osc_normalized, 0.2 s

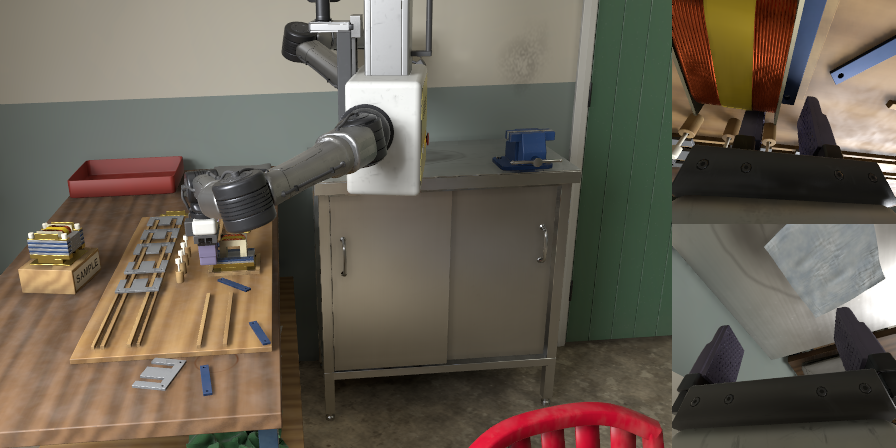R 48 -623 283, 0 0 -100, 0 100 0, 94. L 396 297 55, 0 0 -100, -25 97 0, 34. Base. Camera -167 1787 703, 16 -92 -35, -99 -16 -2

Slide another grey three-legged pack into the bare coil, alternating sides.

[0.000, 0.000, 0.000, 0.000, 0.000, 0.000, -1.00, 0.019, -0.003, 0.061, 0.000, 0.000, 0.000, -0.47, 0.000, 0.000, 0.000]
